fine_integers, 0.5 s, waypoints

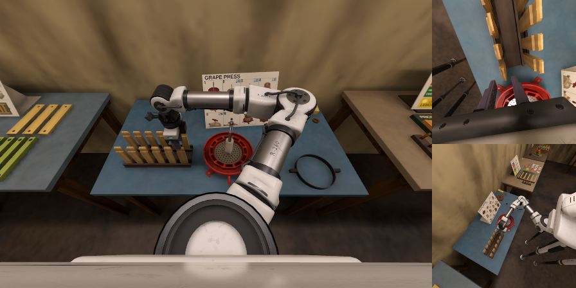R 616 157 950, 0 0 -100, 100 0 0, 32. Base. Head 0 54. Camera 243 0 1465, 58 0 -81, 0 -100 0
61611,15661,95043,-22180,-22244,57,3180,0,0,0,11,9508

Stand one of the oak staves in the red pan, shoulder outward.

61558,16074,90547,-22323,-22171,-41,3180,-2,1,1,21,9502
